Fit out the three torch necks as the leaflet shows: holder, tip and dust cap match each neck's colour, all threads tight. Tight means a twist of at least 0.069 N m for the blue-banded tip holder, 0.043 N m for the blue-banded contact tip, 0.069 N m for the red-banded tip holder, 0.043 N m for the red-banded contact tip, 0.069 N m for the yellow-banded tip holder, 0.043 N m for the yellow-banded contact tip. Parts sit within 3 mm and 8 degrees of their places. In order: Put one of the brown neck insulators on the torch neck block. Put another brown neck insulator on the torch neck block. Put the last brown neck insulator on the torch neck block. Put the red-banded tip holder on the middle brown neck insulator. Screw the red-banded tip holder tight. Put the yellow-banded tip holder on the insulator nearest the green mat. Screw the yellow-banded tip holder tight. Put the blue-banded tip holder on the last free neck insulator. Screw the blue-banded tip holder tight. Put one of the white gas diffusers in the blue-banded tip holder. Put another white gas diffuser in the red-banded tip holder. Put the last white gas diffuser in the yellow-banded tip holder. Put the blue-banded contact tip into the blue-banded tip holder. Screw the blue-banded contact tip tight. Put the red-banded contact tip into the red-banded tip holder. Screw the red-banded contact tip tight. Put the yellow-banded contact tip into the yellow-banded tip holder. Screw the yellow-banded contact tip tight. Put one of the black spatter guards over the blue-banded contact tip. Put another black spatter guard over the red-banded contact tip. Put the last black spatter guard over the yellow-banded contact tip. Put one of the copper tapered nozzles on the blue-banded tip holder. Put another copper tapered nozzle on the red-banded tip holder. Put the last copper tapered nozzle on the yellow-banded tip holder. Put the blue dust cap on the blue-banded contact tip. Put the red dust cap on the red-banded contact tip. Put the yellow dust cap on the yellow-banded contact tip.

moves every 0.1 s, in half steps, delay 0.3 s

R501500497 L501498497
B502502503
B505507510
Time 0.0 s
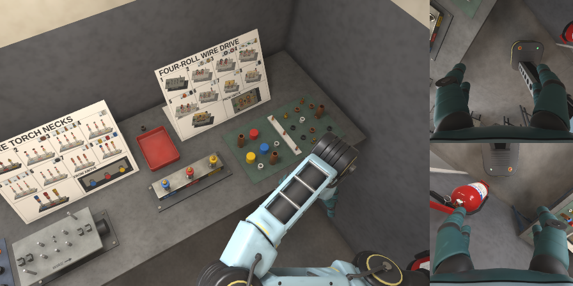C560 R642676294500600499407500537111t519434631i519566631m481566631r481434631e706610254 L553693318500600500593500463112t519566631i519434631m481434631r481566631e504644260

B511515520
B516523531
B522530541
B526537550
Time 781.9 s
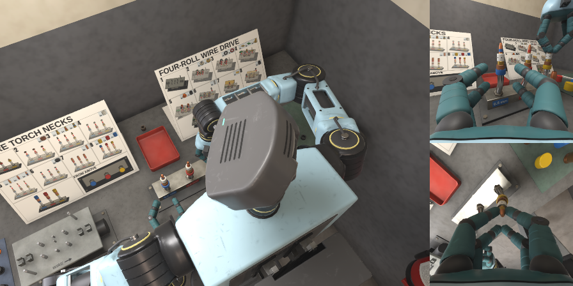C560 R494732369499600500597501476003t518492630i519512630m481505630r481495630e564682399 L458746334490478597599500511042t519529631i519470632m481471631r481529631e412705265

hold
Rm500477486
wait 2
R500498500500508500500
R498498501500520500500
R496498502500532500500
R495498502500540500500
R495498502500542500500
R496498502500544500500
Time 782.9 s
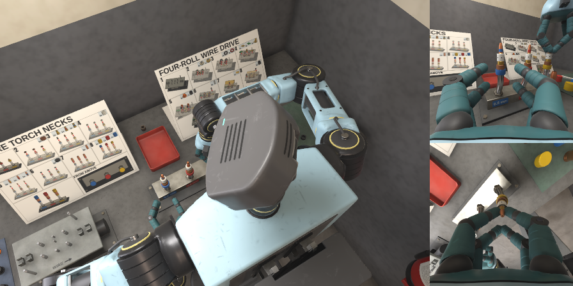C560 R493732369500600500596500470003t518492630i519512630m481505630r481495630e563683399 L458746334490478597599500511042t519529631i519470632m481471631r481529631e412705265

R496498502500544500500
R496498502500544500500
R497498503500544500500
R497498503501544502500
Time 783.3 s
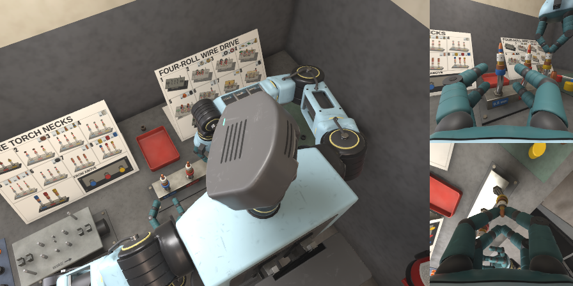C560 R492732369500600500586500449003t517492629i519512630m481505630r481495630e563684399 L458746334490478597599500511042t519529631i519470632m481471631r481529631e412705265

R497498503500538500500
R503500497500488500500
hold
hold
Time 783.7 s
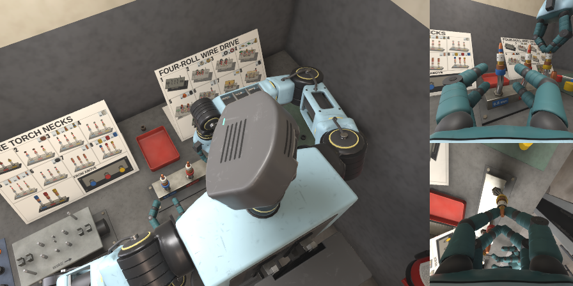C560 R492732370499600500571500430003t517492629i519512630m481505630r481495630e563685398 L458746334490478597599500511042t519529631i519470632m481471631r481529631e412705265

hold
hold
Rt501508497i499486493m500485492r500516492
Rt501506498i499488495m500487494r500513494
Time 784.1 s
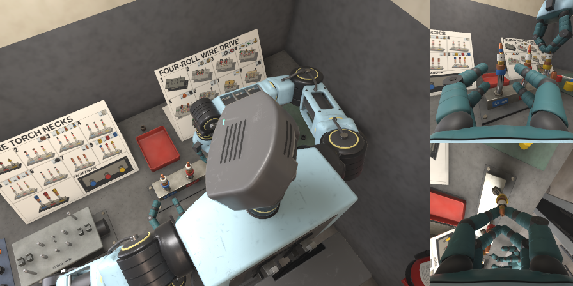C560 R492732369500600499576500435003t517492629i519511630m481505630r481495630e562684398 L458746334490478597599500511042t519529631i519470632m481471631r481529631e412705265

Ri499488495
Rt501508497i499486494m500485492r500515492
R503500501500508500500t501507497i499488495m500486493r500514493
R501500502500516500500t501508497i499486494m500485492r500515492
R501500502500522500500t501510495i499483492m500482490r500518490
R499500503500524500500t501512494i499480490m500479488r500521488
R502500504500524500500t501511495i499482491m500481489r500519489
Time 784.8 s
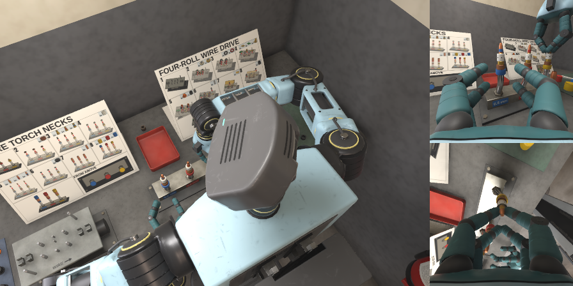C560 R492732370500600500575500434004t518491630i519512630m481505631r481494631e562684398 L458746334490478597599500511042t519529631i519470632m481471631r481529631e412705265

R502498504500524500500t500507497i499488494m500487493r500514493
Ri499488494
R503500501500510500500t501508497i499486494m500485492r500515492
Rt501507497i499487494m500486493r500514493
